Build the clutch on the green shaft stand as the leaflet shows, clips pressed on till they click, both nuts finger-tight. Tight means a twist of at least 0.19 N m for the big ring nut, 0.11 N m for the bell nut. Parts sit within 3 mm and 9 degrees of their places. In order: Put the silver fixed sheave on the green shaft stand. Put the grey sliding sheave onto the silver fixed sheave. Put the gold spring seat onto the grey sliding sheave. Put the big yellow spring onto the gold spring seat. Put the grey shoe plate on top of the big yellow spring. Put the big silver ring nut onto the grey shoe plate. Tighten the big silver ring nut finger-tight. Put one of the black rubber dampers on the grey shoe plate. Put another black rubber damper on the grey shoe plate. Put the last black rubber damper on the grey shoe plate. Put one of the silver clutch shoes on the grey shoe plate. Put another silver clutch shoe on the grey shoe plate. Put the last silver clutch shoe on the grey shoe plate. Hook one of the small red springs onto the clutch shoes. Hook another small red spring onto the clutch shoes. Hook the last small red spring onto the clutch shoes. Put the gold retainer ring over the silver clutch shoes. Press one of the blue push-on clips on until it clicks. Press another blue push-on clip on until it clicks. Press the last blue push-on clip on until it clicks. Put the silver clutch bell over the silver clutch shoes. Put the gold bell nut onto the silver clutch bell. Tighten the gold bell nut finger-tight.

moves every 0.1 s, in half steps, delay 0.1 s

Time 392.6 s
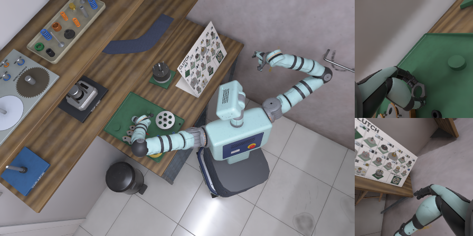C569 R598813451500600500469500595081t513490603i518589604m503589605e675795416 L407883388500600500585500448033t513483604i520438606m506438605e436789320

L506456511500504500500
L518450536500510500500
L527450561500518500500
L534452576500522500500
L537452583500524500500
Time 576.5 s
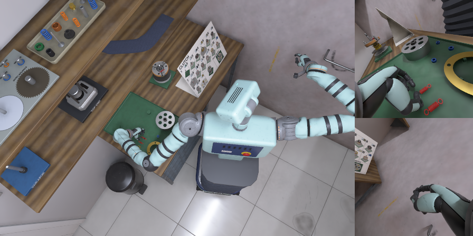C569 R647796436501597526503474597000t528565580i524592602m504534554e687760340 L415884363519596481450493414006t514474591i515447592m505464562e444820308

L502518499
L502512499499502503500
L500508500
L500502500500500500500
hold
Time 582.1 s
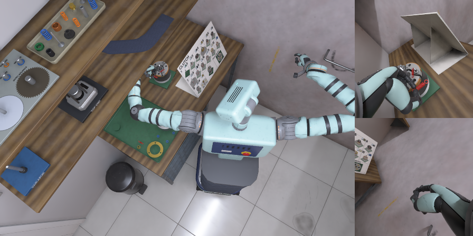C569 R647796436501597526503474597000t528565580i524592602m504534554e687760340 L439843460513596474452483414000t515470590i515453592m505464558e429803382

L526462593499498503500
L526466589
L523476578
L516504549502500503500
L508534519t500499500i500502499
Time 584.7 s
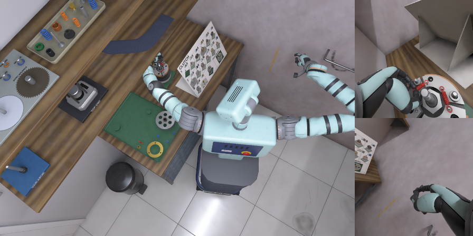C569 R647796436501597526503474597000t528565580i524592602m504534554e687759340 L446852484513594468448479417000t515470590i516454591m505464558e449805411

hold
L502498499499500498500
L502500499499498496500
hold
L501498497500500500500
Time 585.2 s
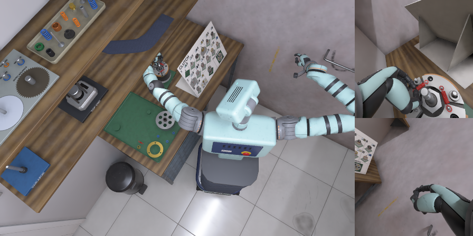C569 R647796436501597526503474597000t528565580i524592602m504534554e687759340 L446853484515593468448480417000t515470590i516454591m505464558e450805412

L501498497
L503500498
L503502498
L502502499
L501502497
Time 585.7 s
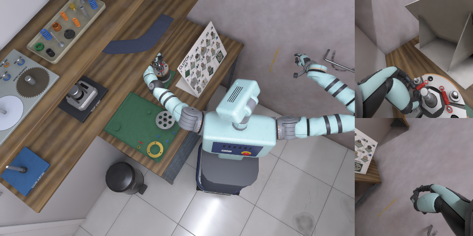C569 R647796436501597526503474597000t528565580i524592602m504534554e687759340 L447854484515593468448480417000t515470591i516454591m505464558e451805412

L501502497
L501500497
hold
hold
Li500501500
Lt501500500i500501500
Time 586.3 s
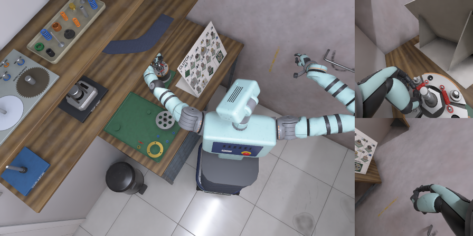C569 R647796436501597526503474597000t528565580i524592602m504534554e687759340 L447854484515593468448480417000t515470591i516454591m505464558e451805412

Lt500501500i500499500
Lt500502500i500498500
Lt500503500i500497500
Lt500504500i500496500
Lt500502500i499496500
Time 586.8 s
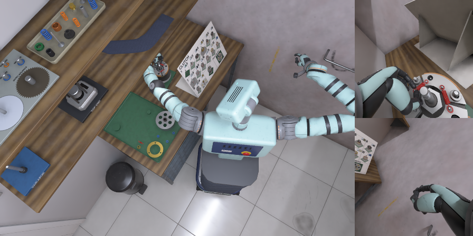C569 R647796436501597526503474597000t528565580i524592602m504534554e687759340 L447854484515593468448480417003t515473591i516452591m505464558e451805412

Li499496500
hold
hold
L501484497
L501456497
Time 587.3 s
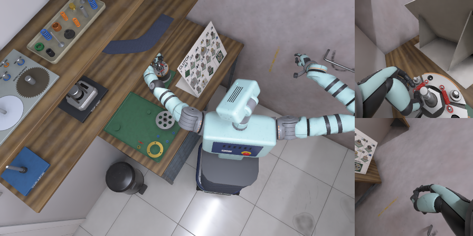C569 R647796436501597526503474597000t528565580i524592602m504534554e687759340 L447853484515593468448480417005t515474591i515448591m505464558e451804412

L502432496m500500501
L501418494m500500502
L494426477m500500503
L486450447502500499500m500500502
L478480421m500500502
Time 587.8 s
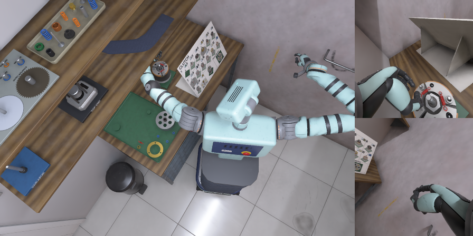C569 R647796436501597526503474597000t528565580i524592602m504534554e687759340 L446837481514594468448480417006t515474591i515448591m505464561e446800409

L474508407502500496500
L474526400502500496500
L474530400
L474530400501500497500
L475530401503498498500
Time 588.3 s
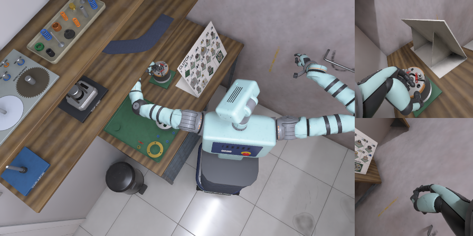C569 R647796436501597526503474597000t528565580i524592602m504534554e687759340 L438843453515594471448483416006t515474591i515448591m505464562e427804376

L474530400
L474532400501500497500
L472532401501500497500e498520407
L471530399502500499500e506526407
L474530400502500499500
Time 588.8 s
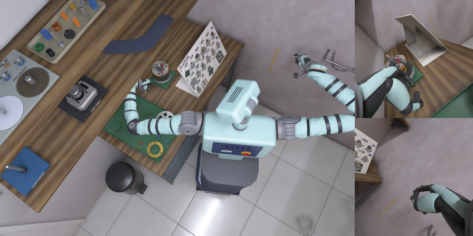C569 R647796436501597526503474597000t528565580i524592602m504534554e687760340 L430851427517595474449486415006t515474591i515448591m505464562e424808349

L474532400502500499500
L472532401502500499500
L471532399502500499500
L473530398502500499500
L474530400
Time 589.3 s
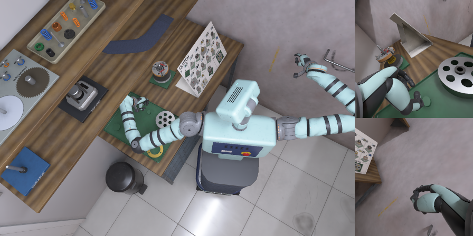C569 R647796436501597526503474597000t528565580i524592602m504534554e687760340 L423860400518596477449489415006t515474591i515448591m505464562e430812326

L472532401502500499500
L472532401
L472532401502498499500e538512446
L472530401e538514453
L475530401503500501500
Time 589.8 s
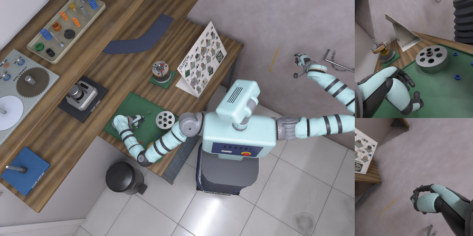C569 R647796436501597526503474597000t528565580i524592602m504534554e687760340 L415869374519596480450492414006t515474591i515448591m505464562e439816310

L475532401
L478538416500500500500
L485548445500500500500
L493542471
hold
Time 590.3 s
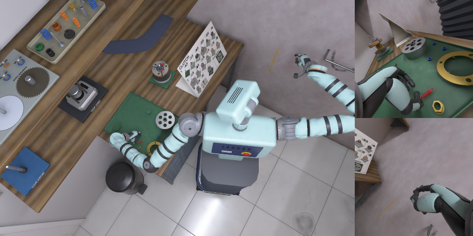C569 R647796436501597526503474596000t528565580i524592602m504534554e687760340 L410880356519596482450494414006t515474591i515448591m505464562e445818306

L500502500
hold
hold
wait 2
L499498503
hold
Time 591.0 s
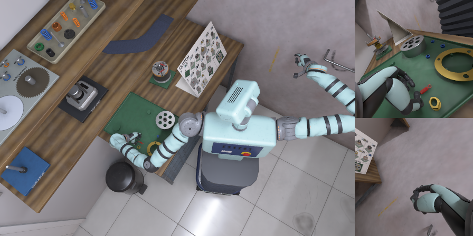C569 R647796436501597526503474597000t528565580i524592602m504534554e687760340 L410881355519596481450493414006t515474591i515448591m505464562e445820306

hold
hold
L502508499
L503520498
L503522498
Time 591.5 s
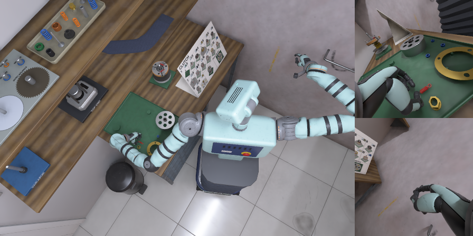C569 R647796436501597526503474597000t528565580i524592602m504534554e687760340 L410884355519596481450493414006t515474591i515448591m505464562e445821307

L502518499
L500512500
L500506500
hold
Li500499501
hold
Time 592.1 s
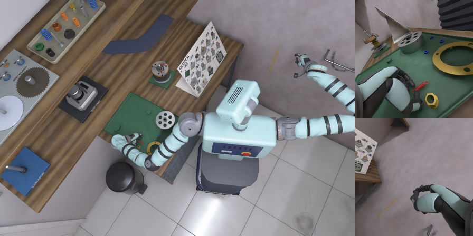C569 R647796436501597526503474597000t528565580i524592602m504534554e687760340 L410887355519596481450493414006t515474591i515448591m505464562e446823308

hold
L502498499i500499502
Li499499502
L502498499
Lt500498500i500502501
Lt500495500i501505500
Li501505500
Li501505500
Lt500502500i500501500
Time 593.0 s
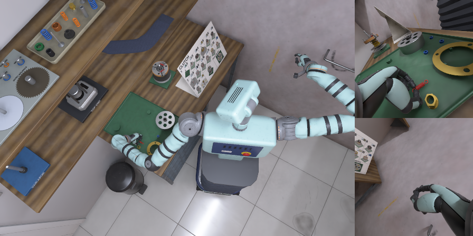C569 R647796436501597526503474597000t528565580i524592602m504534554e687760340 L410887355519596481450493414000t515470591i516452592m505464562e446823308

Lt500500499i500501499m500500499
Lm500500498
Lt500498499i500502500
Lt500498499i500502500m500500498
Lm500500498
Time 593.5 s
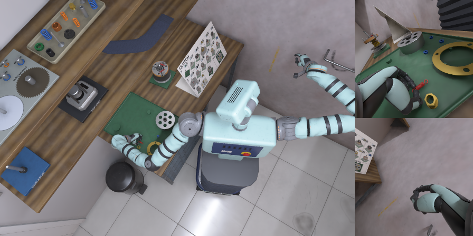C569 R647796436501597526503474597000t528565580i524592602m504534554e687760340 L410887355519596481450493414000t515471590i516453592m506464560e446823308

hold
hold
L500490500
L500482500
L500472500
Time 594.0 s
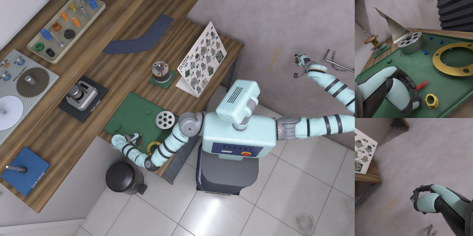C569 R647796436501597526503474597000t528565580i524592602m504534554e687760340 L410885355519596481450493414000t515470590i516454592m506464559e446822307

L502466499
L502476499
hold
hold
hold
L505490526499488498500
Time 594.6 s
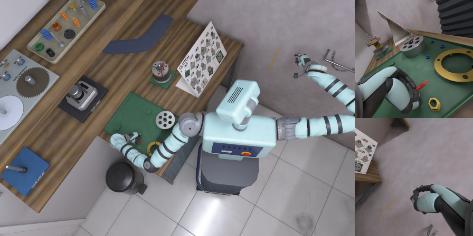C569 R647796436501597526503474597000t528565580i524592602m504534554e687760340 L410881355519596481450493414000t515470590i516454592m506464559e445819306

L511482553499472498500
L518476574499460498500e509512499
L521472589497454499500e508514502
L523470595497450499500e503510505
L524468597500450500500e498506508
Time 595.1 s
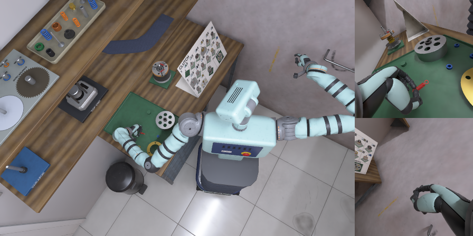C569 R647796436501597526503474597000t528565580i524592602m504534554e687760340 L414876373525596486479491403000t515470590i516454592m506464559e446821306

L524468597500450500500e493506514
L524470597499448498500e487506521
L522470598499448498500e481504529
L522468598500448500500e477504537
L524468597500448500500e473506547
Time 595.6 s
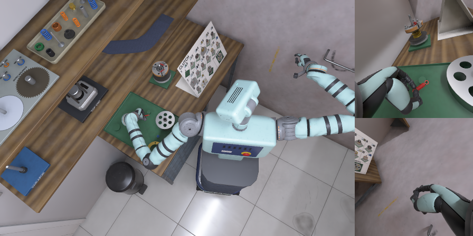C569 R647796436501597526503474597000t528565580i524592602m504534554e687760340 L421868400530595497527488404000t515470590i516454592m506464559e441822313

L524468597499450498500e472512559
L524468597499450498500
L523470595499448498500
L524470594501448497500
L524468594502450499500e479508603
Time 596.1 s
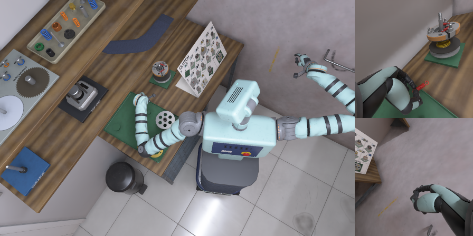C569 R647796436501597526503474597000t528565580i524592602m504534554e687760340 L427861424531595508564486425000t515470590i516454592m506464559e434823329

L523466595502450499500e486508613
L523468595501448497500e493502623
L524468594501448497500e502498626
L524466594501450497500e516496629
L526468593501450497500
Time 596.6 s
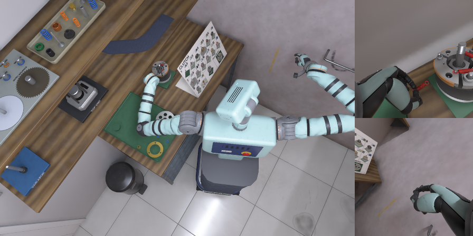C569 R647796436501597526503474597000t528565580i524592602m504534554e687760340 L434853454525594522593483468000t515470590i516454592m506464559e433824368

L526470589501452497500
L520488566502464499500
L513504542501476502500t500498500i500502499
L507508517
L502502503502498499500
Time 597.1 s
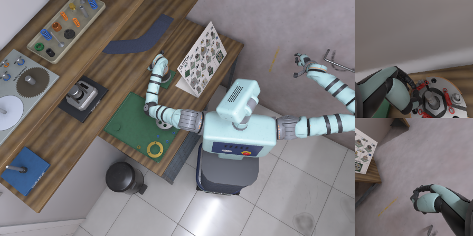C569 R647797436501597526503474597000t528565580i524592602m504534554e687759340 L439850473517594529598483501000t515470590i516454592m506464559e442824389

hold
hold
hold
hold
L499498496
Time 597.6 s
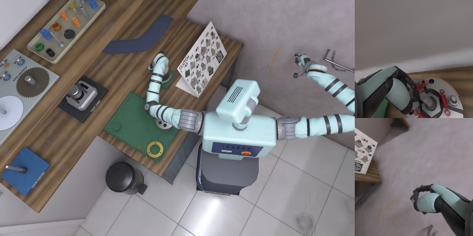C569 R647796436501597526503474597000t528565580i524592602m504534554e687759340 L439850473517594530598482501000t515470591i516454592m506464559e442824389

hold
hold
hold
hold
L503498498509498499500
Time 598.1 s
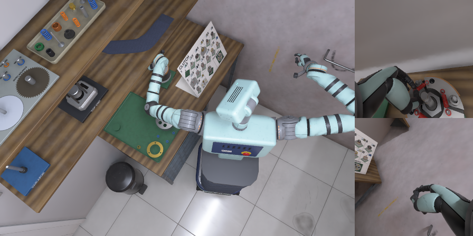C569 R647796436501597526503474597000t528565580i524592602m504534554e687759340 L439851473517594530598482501000t515470591i516454592m506464559e442824388

L504502495515496497500
L504506495515496497500
L502506496511498498500
hold
L500498500502500499500
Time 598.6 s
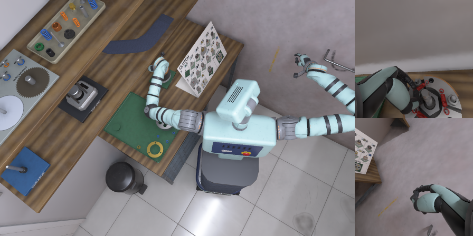C569 R647796436501597526503474597000t528565580i524592602m504534554e687759340 L440852472518590539598480501000t515470591i516454592m506464559e441826384

L500498500
hold
hold
L501498497496498501500
L501498497491498501500
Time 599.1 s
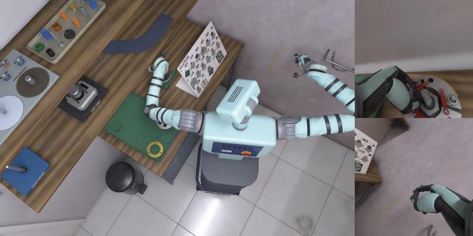C569 R647796436501597526503474597000t528565580i524592602m504534554e687759340 L440852473518591538598480502000t515470591i516454592m506464559e441826385

L501498497493500500500
hold
L499498498
L497500499
L498502497
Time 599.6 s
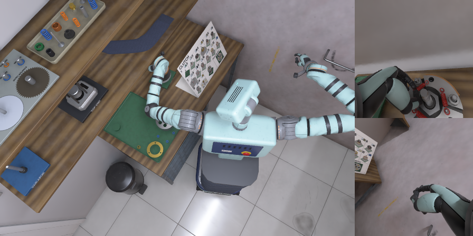C569 R647796436501597526503474597000t528565580i524592602m504534554e687759340 L439853473518592535598480503000t515470591i516454592m506464559e442826386

L499504498
L499504498
L501502497
L501500497
hold
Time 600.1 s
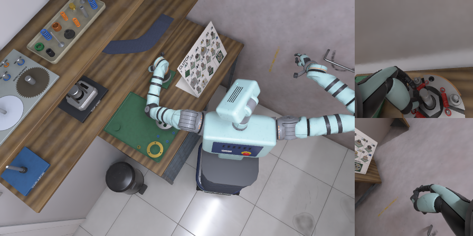C569 R647796436501597526503474597000t528565580i524592602m504534554e687759340 L439854473518592536598480502000t515470591i516454591m506464559e442827386

hold
Lt501498499i500501500
Lt500499500
Lt500501500i500499500
Lt500502500i500498500
Lt500503500i500497500
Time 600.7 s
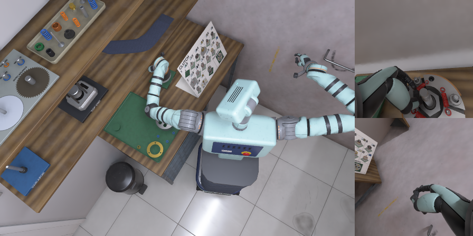C569 R647796436501597526503474597000t528565580i524592602m504534554e687759340 L439854472518592536598480502000t515471591i516454592m506464559e442827386

Lt500504500i499495500
Lt500502500i499495500
Li499495500
L499496498
L499482498
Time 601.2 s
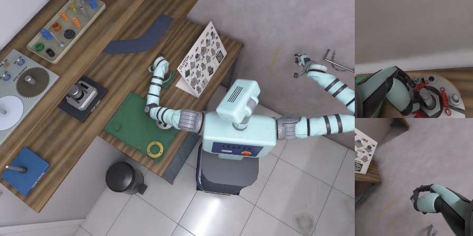C569 R647796436501597526503474597000t528565580i524592602m504534554e687759340 L439854472518592536598480502005t515474591i515448591m506464559e442827386

L501466497i500498500
L502452499i500501500m500500502
L502446499m500500503
L501462497
hold
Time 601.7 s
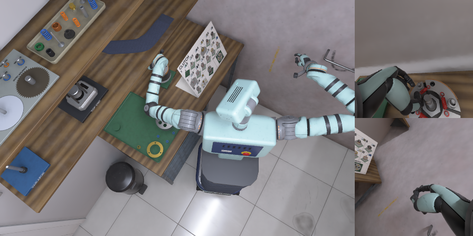C569 R647796436501597526503474597000t528565580i524592602m504534554e687759340 L439845473518592536598480503006t515474591i515447591m506464560e441824388

Lm500500501
hold
L501496497500502500500
L501488483500510500500
L501482461499524503500t500503499i500497500
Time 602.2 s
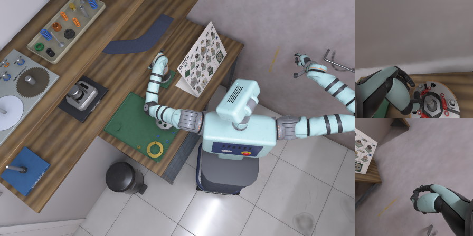C569 R647796436501597526503474597000t528565580i524592602m504534554e687759340 L439843471519592535598480499006t515474591i515448591m506464562e440823386

L502498434497542507500t499509499i499491500
L502516412496556508500t499512500i499488500
L503524400496564508500i499491500
L503526397494568509500t499505500
L504528398494568509500e499512376
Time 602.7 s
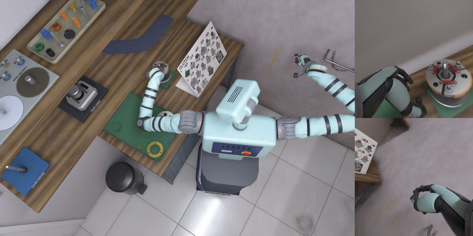C569 R647796436501597526503474597000t528565580i524592602m504534554e687759340 L440847448526594520586487451023t514486591i514436591m506464562e431824358

L504528398495568511500e512512377
L504528398495568511500e518506380
L503526397495566511500e525498387
L503526397497566509500e532494392
L505528396498568508500e536488399
